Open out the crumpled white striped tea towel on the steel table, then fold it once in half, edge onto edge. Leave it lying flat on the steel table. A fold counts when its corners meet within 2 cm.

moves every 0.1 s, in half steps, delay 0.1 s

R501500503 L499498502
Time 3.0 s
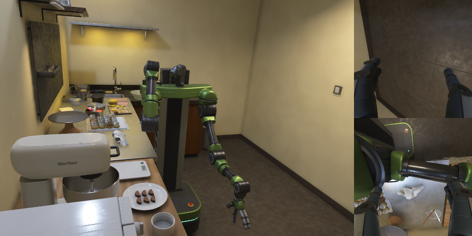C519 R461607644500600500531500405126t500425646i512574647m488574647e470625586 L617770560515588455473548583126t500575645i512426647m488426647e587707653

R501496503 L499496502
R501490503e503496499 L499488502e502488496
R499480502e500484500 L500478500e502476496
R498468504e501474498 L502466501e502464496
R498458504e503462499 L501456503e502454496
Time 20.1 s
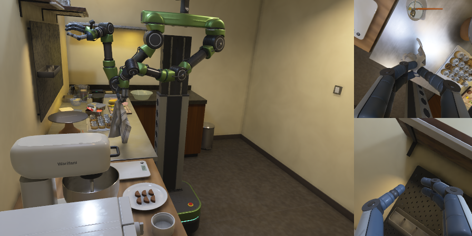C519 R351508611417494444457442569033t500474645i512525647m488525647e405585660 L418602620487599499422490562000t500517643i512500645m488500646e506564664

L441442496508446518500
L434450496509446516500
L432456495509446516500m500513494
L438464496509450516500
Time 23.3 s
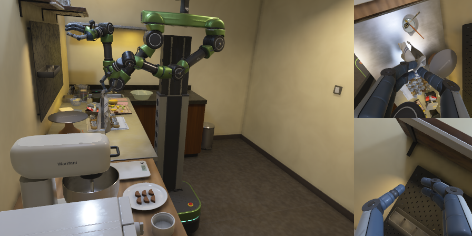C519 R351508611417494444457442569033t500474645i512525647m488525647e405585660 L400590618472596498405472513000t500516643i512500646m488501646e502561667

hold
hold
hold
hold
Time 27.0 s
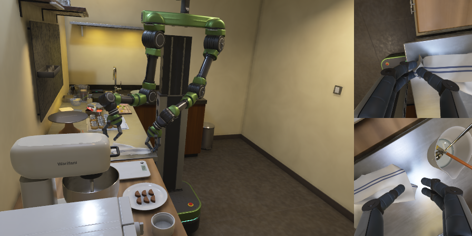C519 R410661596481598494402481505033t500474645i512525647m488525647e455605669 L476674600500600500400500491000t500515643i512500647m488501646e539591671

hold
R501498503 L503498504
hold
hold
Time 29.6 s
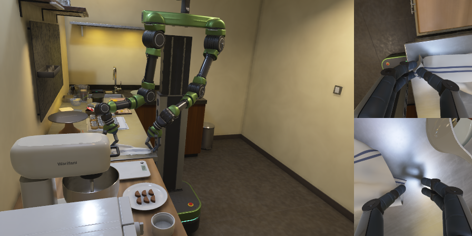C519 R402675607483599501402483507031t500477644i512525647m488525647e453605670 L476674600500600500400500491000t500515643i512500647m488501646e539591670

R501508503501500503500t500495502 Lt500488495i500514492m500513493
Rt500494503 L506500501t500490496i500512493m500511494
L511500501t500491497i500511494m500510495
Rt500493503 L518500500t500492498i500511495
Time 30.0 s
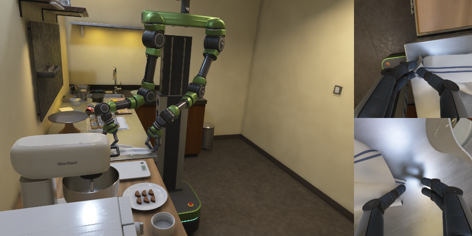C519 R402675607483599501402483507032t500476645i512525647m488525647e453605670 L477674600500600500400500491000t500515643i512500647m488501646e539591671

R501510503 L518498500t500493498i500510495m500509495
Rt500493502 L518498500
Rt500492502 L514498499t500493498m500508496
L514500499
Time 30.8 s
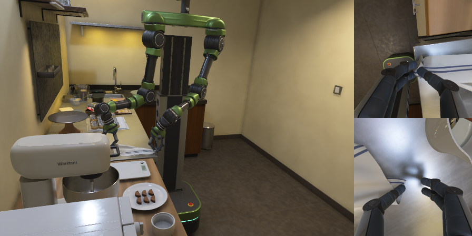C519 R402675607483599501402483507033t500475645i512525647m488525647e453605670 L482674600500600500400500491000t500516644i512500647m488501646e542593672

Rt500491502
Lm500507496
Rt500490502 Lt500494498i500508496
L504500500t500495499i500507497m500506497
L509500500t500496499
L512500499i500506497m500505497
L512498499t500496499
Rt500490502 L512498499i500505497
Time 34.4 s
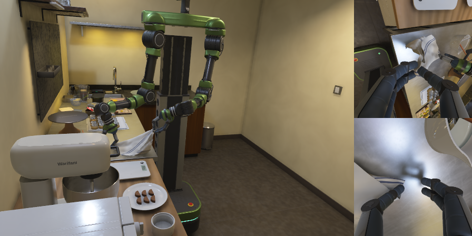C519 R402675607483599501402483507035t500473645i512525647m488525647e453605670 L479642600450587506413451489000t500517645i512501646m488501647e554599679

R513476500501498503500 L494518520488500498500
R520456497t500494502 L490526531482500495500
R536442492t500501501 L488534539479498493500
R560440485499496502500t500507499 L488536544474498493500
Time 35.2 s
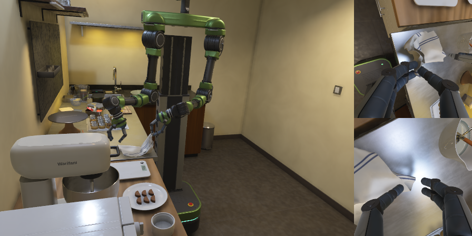C519 R421661601480598501402480504035t500473646i512525647m488525647e459606675 L475653610457589483410456500000t500517645i512501646m488501647e557604695

R616490465499496502500 L488534535478498495500
R612506469500496500500 L490530531481498497500
R605516474500496500500 L492524528484498496500
R588520479498496499500 L492520523488500498500
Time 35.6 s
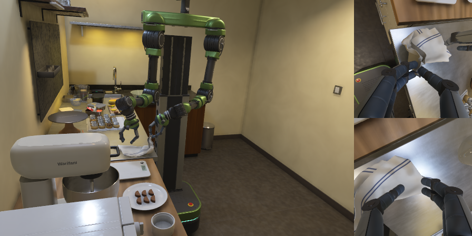C519 R440661595479598501402479501034t500474645i512525647m488525647e461606677 L473659615460587473409459504000t500517645i512501646m488501647e559605701

R567516486 L496512516490500497500
R538510493498498499500 L499508511
hold
L501500503
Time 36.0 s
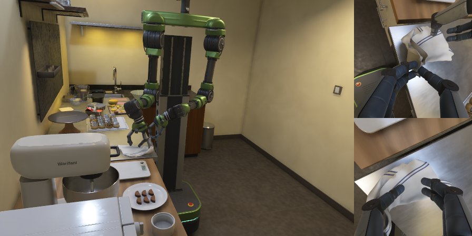C519 R449663593479598500402479500034t500474645i512525647m488525647e461606677 L473660617461587469408461506000t500517645i512501646m488501647e560605703

hold
R501498503
hold
R506500501
R522506498500496504500
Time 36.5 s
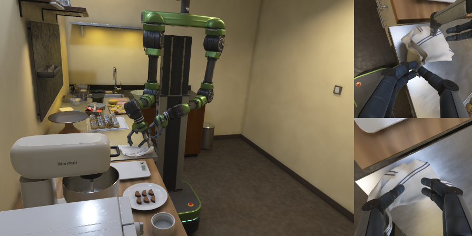C519 R449663593479598500402479500034t500474645i512525647m488525647e461606677 L473660617461587469408461506000t500517645i512501646m488501647e560605703

R538512493501494507500
R556520489499490511500
R558526488499490511500
R545532492498492508500
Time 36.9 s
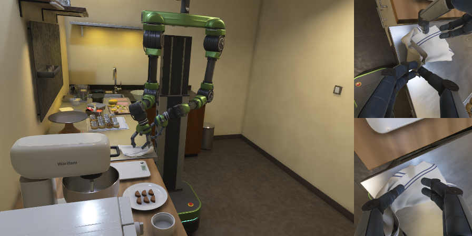C519 R457667591474597499404474495034t500474645i512525647m488525647e462606676 L473660617461587469408461506000t500517645i512501646m488501647e560605703

R527532496
R511534501
R504532502
R501528503
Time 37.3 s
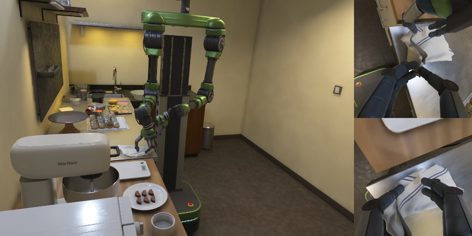C519 R460673590472596498404472494034t500474645i512525647m488525647e462606676 L473660617461587469408461506000t500517645i512501646m488501647e560605703

R501520503
hold
Rt500498501
Rt500497501
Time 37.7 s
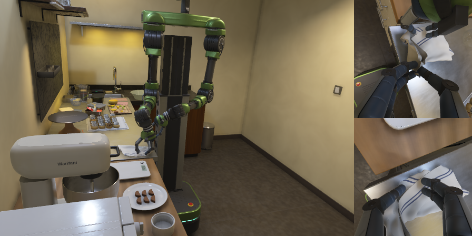C519 R460674590473596498404473494031t500477644i512525647m488525647e462606675 L473660617461587469408461506000t500517645i512501646m488501647e560605703

Rt500496502
Rt500495502
Rt500494502 L502494501498500499500t500496499m500504498
L506484501492496498500t500497499i500504498
Rt500493502 L512474499486494497500i500503498m500503498
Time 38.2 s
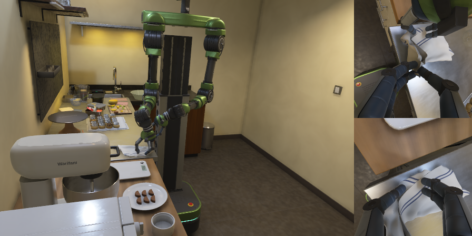C519 R460674590473596498404473494031t500477645i512525647m488525647e462606675 L473659617462586467408461506000t500517645i512501646m488501647e560605704

L516466500480492496500t500498499
Rt500492502 L517462498475492496500
L517464498478492495500i500503499
Rt500491503 L515466497480492496500
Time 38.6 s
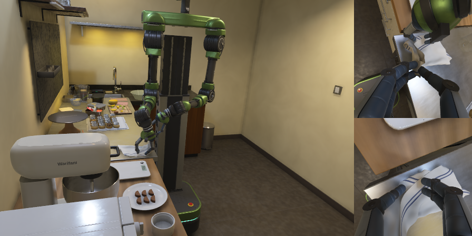C519 R460674590473596498404473494032t500476645i512525647m488525647e462606675 L476654616465582455407464507000t500517644i512502646m488501646e563606709

Rt500491503 L514468496481494497500
Rt500490503 L513472498481494497500
L510476498486494497500m500502499
Rt500490502 L509482500490496497500
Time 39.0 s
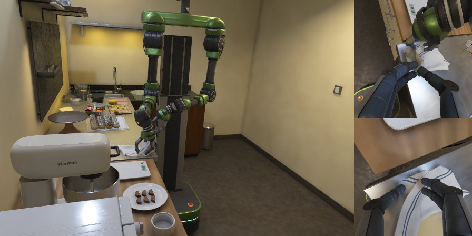C519 R460674590473596498404473494032t500476645i512525647m488525647e462606675 L478649615469578446406467507000t500517644i512502646m488502646e566606712

Rt500489502 L505486498494498499500
Li500501499
hold
Rt500489502
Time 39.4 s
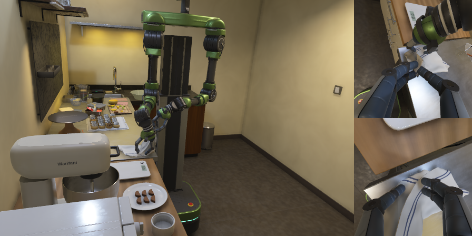C519 R460674590473596498404473494033t500475645i512525647m488525647e462606675 L479647615470577443406468507000t500517644i512502645m488502646e566606713

hold
Rt500489502
R498498504t500488502 Lt500495498i500504498m500504498
R496468498 Lt500489496i500509496m500509496
R487430491 Lt500484493i500512493m500513493
R468392476497498501500t500496501
R442378464491498500500t500507499
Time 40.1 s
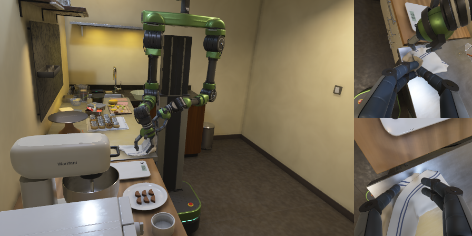C519 R458665588473596498404473494044t500464647i512525647m488525647e462606674 L479647614470577443406468507000t500515644i512503645m488503646e566606713

R413386451484498500500t500509498
R391404446477500501500t500509498
R374420446474500502500
R364428452473502504500 L495490502503500499500
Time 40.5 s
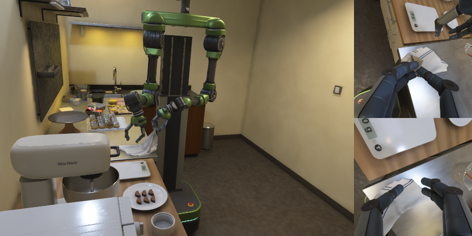C519 R441647579473595486404473496035t500473646i512525647m488525647e459605668 L479647615470577443406468507000t500515644i512503645m488503645e566606713

R359428463476506507500 L484466500511502497500
R357428478476510510500 L469434499520506497500
R358428494477514513500 L451402499527508496500
R357430509479516514500 L436388497529508497500
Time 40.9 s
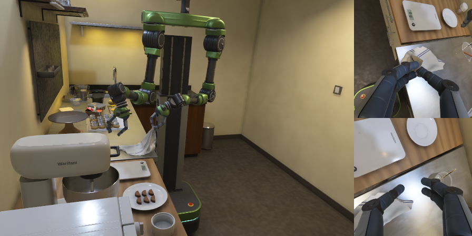C519 R416635573468591474405469505034t500474645i512525647m488525647e454604662 L474638614469582452405468506000t500515644i512503645m488503646e562606707

R357434526483520516500 L420384498529508497500
R357438542485522515500 L409390497529508497500
R362446558488526514500 L399396498529508497500
R366454573492526511500 L394402498526508498500
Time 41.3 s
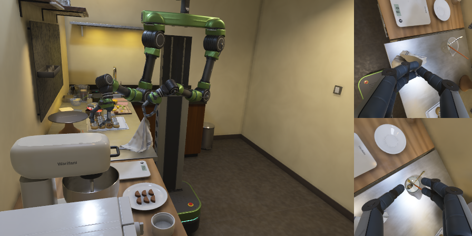C519 R391624578458586470409462520034t500474645i512525647m488525647e448603661 L459620614469590468405469505000t500515644i512503645m488503646e548602692

R371464588493528510500 L390406498523508499500
R376474599495528509500 L387410499523508499500
R384486610495528509500 L385414502521508500500
R391492619496528507500 L381420507518506500500
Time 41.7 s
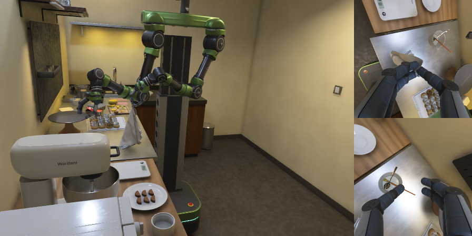C519 R369619594449582474416459536034t500474645i512525647m488525647e443603664 L439604613469594483405470505000t500515644i512503645m488502646e530591678

R400498628497528505500 L376430511515506501500
R411502627498528504500 L370442514515506501500
R430504614501524503500 L368452518513506500500
R450504589501518503500 L372462518511504501500
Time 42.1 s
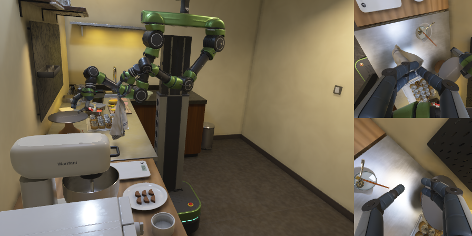C519 R352620615444581481424458549034t500474645i512525647m488525647e441603669 L417594615469595493405469506000t500515644i512503645m488502646e514577670

R473502554 L389470517509504500500
R491500525 L415478516508504502500
L454486509
L483494507
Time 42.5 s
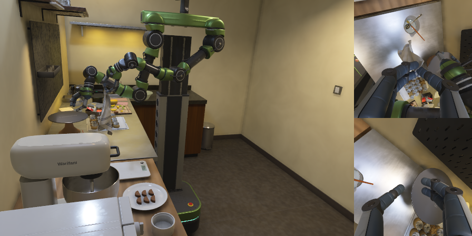C519 R348620622443580484426457552034t500474645i512525647m488525647e441603670 L400590618469595499405469506000t500515644i512503645m488502646e503563667

hold
hold
hold
hold
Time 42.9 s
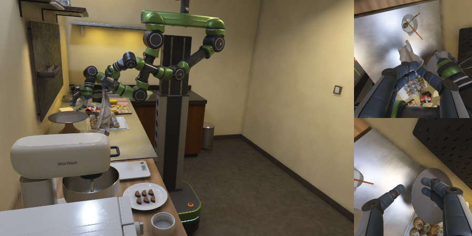C519 R349620622442580484426457552034t500474645i512525647m488525647e441603670 L400590618469595499405469506000t500515644i512503645m488502646e503563667

hold
hold
hold
hold
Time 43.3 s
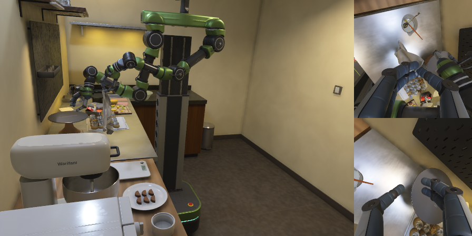C519 R349620622443580484426457552034t500474645i512525647m488525647e441603670 L400590618469595498405469506000t500515644i512503645m488502646e503563667

hold
hold
hold
hold
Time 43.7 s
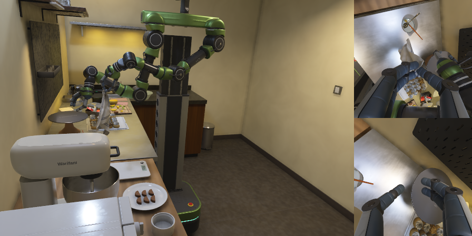C519 R349620622443580484426457552034t500474645i512525647m488525647e441603670 L400590618469595498405469506000t500515644i512503645m488502646e503563667

hold
hold
hold
hold
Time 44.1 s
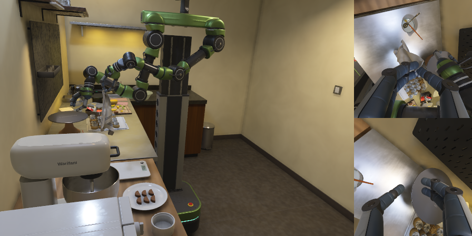C519 R349620622443580484426457552034t500474645i512525647m488525647e441603670 L400590618469595498405469506000t500515644i512503645m488502646e503563667

hold
hold
hold
hold
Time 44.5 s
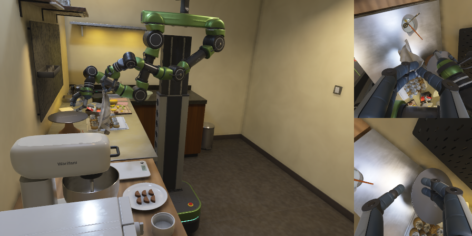C519 R349620622443580484426457552034t500474645i512525647m488525647e441603670 L400590618469595498405469506000t500515644i512503645m488502646e503563667

hold
hold
hold
hold
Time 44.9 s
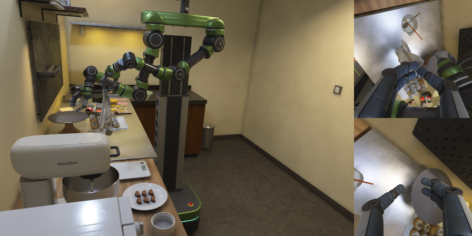C519 R349620622443580484426457552034t500474645i512525647m488525647e441603670 L400590618469595498405469506000t500515644i512503645m488502646e503563667

hold
hold
hold
hold
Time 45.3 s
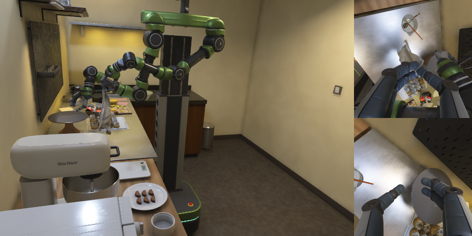C519 R349620622443580484426457552034t500474645i512525647m488525647e441603670 L400590618469595498405469506000t500515644i512503645m488502646e503563667

hold
hold
hold
hold
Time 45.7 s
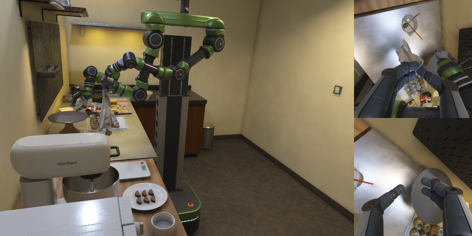C519 R349620622443580484426457552034t500474645i512525647m488525647e441603670 L400590618469595498405469506000t500515644i512503645m488502646e503563667

hold
hold
hold
hold
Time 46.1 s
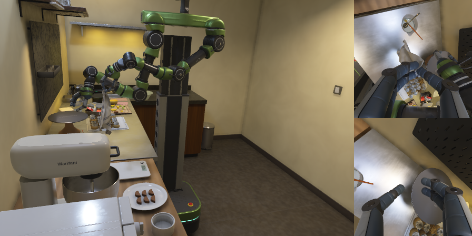C519 R349620622443580484426457552034t500474645i512525647m488525647e441603670 L400590618469595498405469506000t500515644i512503645m488502646e503563667

hold
hold
hold
hold
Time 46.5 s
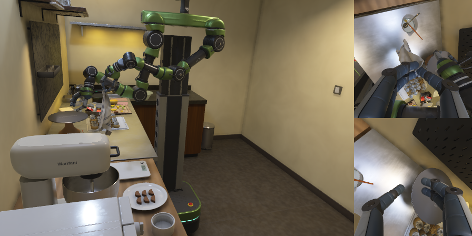C519 R349620622443580484426457552034t500474645i512525647m488525647e441603670 L400590618469595498405469506000t500515644i512503645m488502646e503563667

hold
hold
hold
hold
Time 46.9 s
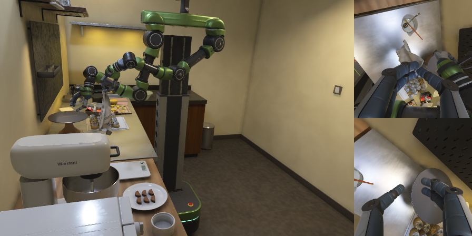C519 R349620622443580484426457552034t500474645i512525647m488525647e441603670 L400590618469595498405469506000t500515644i512503645m488502646e503563667

hold
hold
hold
hold
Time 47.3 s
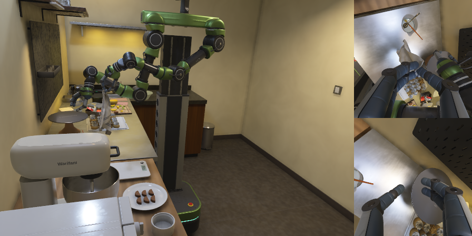C519 R349620622443580484426457552034t500474645i512525647m488525647e441603670 L400590618469595498405469506000t500515644i512503645m488502646e503563667

hold
hold
hold
hold
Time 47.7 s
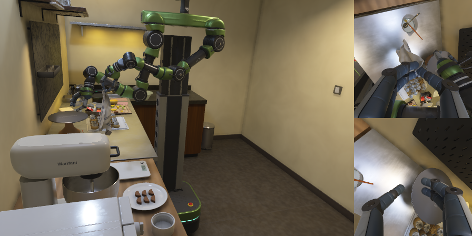C519 R349620622443580484426457552034t500474645i512525647m488525647e441603670 L400590618469595498405469506000t500515644i512503645m488502646e503563667

hold
hold
hold
hold
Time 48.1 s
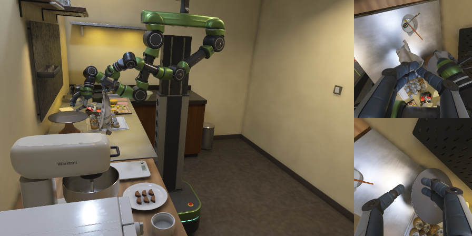C519 R349620622443580484426457552034t500474645i512525647m488525647e441603670 L400590618469595498405469506000t500515644i512503645m488502646e503563667

hold
hold
hold
hold
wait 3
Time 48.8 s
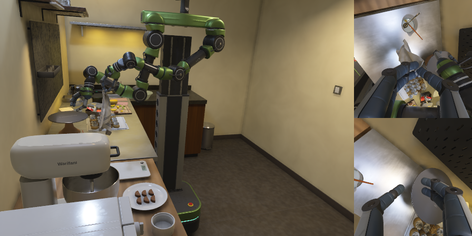C519 R349620622443580484426457552034t500474645i512525647m488525647e441603670 L400590618469595498405469506000t500515644i512503645m488502646e503563667

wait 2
Rt500497500i500504500m500504500 L503520499496498500500
Rt500490500i500511500m500511500 L504544493490496502500
L505570473487496502500
L509578453486496504500
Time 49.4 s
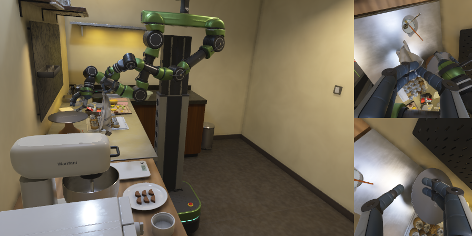C519 R349620622443580484426457552045t500468646i512531647m488531647e441603670 L400594617468595495405469506000t500515644i512503645m488502646e504565668

L512578431486494504500
L514578423486492504500
L521580432489492503500
L534584450491492504500
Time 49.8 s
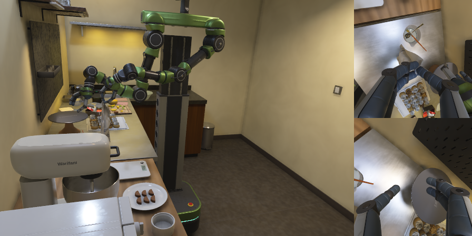C519 R349620622443580484426457552054t500464645i512535647m488535647e441603670 L401608605467593487406467505000t500515644i512503645m488503646e505564664

L556580476494492503500
R506498501499502497500 L580570495496492503500
R526506489500504491500 L597556504501494503500
R555516470502510483500 L608546510504496502500
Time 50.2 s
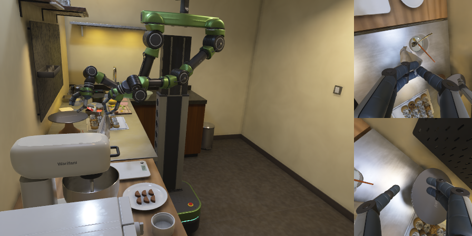C519 R349620622443581484426458552055t500464645i512535647m488535647e441603670 L411622600466592483406466502000t500515644i512503645m488503646e514575667

R584528450508516472500 L611542509507496504500
R606534434510524464500 L611540509509496505500
R615538430513530459500 L611540505508496506500
R616538431515534458500 L610538502510498507500
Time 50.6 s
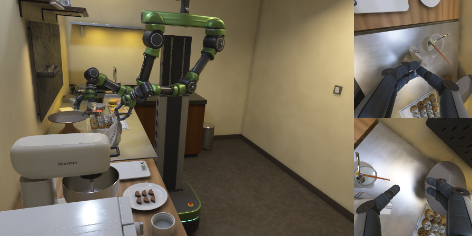C519 R363625613456589494426468559055t500464645i512535647m488535647e443604667 L430629601464592485407463498000t500515644i512503645m488503646e528587672

R616536435522534459500 L610538502509498509500
R620534437525534461500 L610536502510500512500
R625536440531534462500 L613536501509500514500i500511494
R631540441537536465500 L613536501508500515500
